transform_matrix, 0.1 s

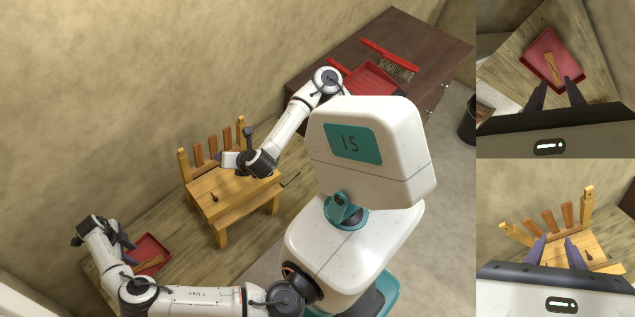R 489 -15 314, 69 -15 -71, -52 -78 -34, 48. L 535 378 108, -10 -20 -97, 86 -50 1, 46. Base. Camera -40 453 1321, 40 -40 -82, -72 -70 -1
right matrix: 0.505 -0.522 0.687 0.489 -0.602 -0.783 -0.153 -0.015 0.618 -0.337 -0.711 0.314; gripper: 0.048
left matrix: 0.493 0.864 -0.100 0.535 0.841 -0.503 -0.199 0.378 -0.222 0.014 -0.975 0.108; gripper: 0.046
base: 0.000 0.000 0.000

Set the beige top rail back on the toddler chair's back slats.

right matrix: 0.500 -0.656 0.566 0.472 -0.765 -0.640 -0.065 -0.009 0.405 -0.400 -0.822 0.310
left matrix: 0.622 0.777 -0.101 0.533 0.761 -0.629 -0.159 0.351 -0.187 0.022 -0.982 0.133
